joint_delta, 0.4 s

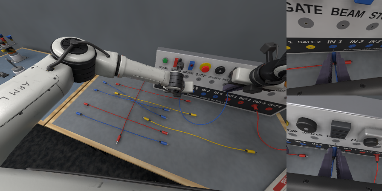R joints 119 69 -122 118 -114 66 -112, 525 -359 160, 53 -13 -84, -23 -97 0, 12. L joints 93 -6 -114 74 -120 43 -86, 573 -171 63, 53 -37 -76, -22 -93 30, 12. Torso joints 382. Base. Head 6 49. Camera 147 8 508, 65 7 -76, 10 -99 0

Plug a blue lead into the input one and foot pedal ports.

R493490503476506490488488 L496493501472519491472489 B500500500
